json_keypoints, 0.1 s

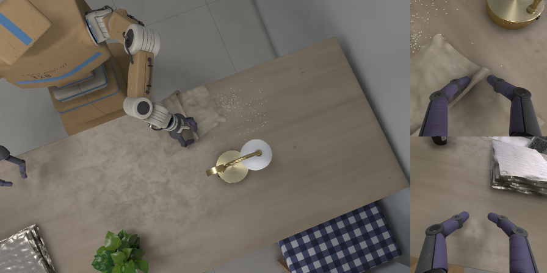R 504 -215 870, 67 2 -74, 17 -98 12, 34, tips 0 -26 146, 0 25 147. L 564 415 765, 29 41 -87, 82 -57 1, 31, tips 0 24 145, 0 -23 146. Camera 772 382 1937, -16 6 -99, 36 93 0
{"right": {"points": [424.1, -217.7, 958.9, 499.8, -188.2, 866.5, 508.8, -241.2, 872.8], "thumb": [0.0, -26.1, 146.1], "index": [0.0, 24.7, 146.6]}, "left": {"points": [528.9, 366.6, 869.5, 584.3, 400.9, 765.6, 542.7, 429.7, 765.2], "thumb": [0.0, 23.9, 145.4], "index": [0.0, -23.3, 145.7]}}

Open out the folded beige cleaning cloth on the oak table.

{"right": {"points": [424.2, -217.4, 958.9, 499.9, -187.9, 866.5, 508.8, -241.0, 872.8], "index": [0.0, 24.8, 146.5]}, "left": {"points": [529.4, 367.2, 867.3, 585.1, 401.1, 763.3, 542.6, 430.6, 763.0], "thumb": [0.0, 25.1, 145.5], "index": [0.0, -23.3, 146.0]}}
